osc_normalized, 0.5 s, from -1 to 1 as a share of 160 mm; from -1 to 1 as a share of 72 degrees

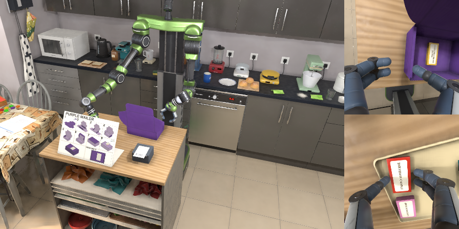R 666 -387 21, 0 -1 -100, -18 -98 1, 50, tips 0 -34 145, 12 34 146, -12 33 146. L 515 151 126, 33 -18 -93, -6 -98 17, 40, tips 0 29 129, 12 -28 131, -12 -28 130. Base. Camera 2192 637 1249, -82 -22 -52, -28 96 4

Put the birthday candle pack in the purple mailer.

[0.004, -0.002, 0.004, 0.000, 0.000, 0.000, 0.60, 0.000, 0.071, -0.018, 0.000, -0.050, -0.012, 0.000, -0.054, -0.012, 0.001, 0.002, -0.001, 0.000, 0.000, 0.000, 0.36, 0.000, 0.000, 0.000, 0.000, 0.000, 0.000, 0.000, 0.000, 0.000, 0.000, 0.000, 0.000]
